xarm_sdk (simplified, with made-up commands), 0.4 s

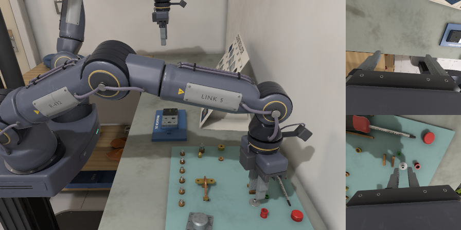R 667 -303 903, 0 -1 -100, 26 -96 1, 21. L 424 415 1102, 0 0 -100, 0 -100 0, 110. Base. Camera 498 -761 1350, -4 88 -47, 100 2 -4
right.set_servo_cartesian([666.6, -302.6, 903.1, 179.7, 0.1, 15.3])
right.set_gripper_position(159)
left.set_servo_cartesian([423.6, 414.7, 1101.8, 179.9, 0.1, 0.0])
left.set_gripper_position(850)
base.move(0.0, 0.0, 0.0)

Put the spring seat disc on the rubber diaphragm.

right.set_servo_cartesian([666.8, -301.4, 876.9, 179.9, -0.3, 15.3])
right.set_gripper_position(90)
left.set_servo_cartesian([423.6, 414.8, 1101.8, 179.9, 0.1, 0.0])
base.move(0.1, 0.3, 0.0)
